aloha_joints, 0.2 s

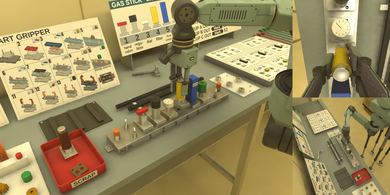R joints 70 109 -72 123 116 -93 148, 592 -17 113, 0 0 -100, 100 -1 0, 26. Torso joints 613. Base. Camera 96 460 526, 69 -47 -55, -58 -81 -4
[1.218, 1.910, -1.255, 2.155, 2.030, -1.628, 2.590, 0.22, 0.613, 0.000, 0.000, 0.000]

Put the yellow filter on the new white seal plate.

[1.217, 1.906, -1.261, 2.160, 2.023, -1.625, 2.592, 0.12, 0.613, 0.000, 0.000, 0.000]
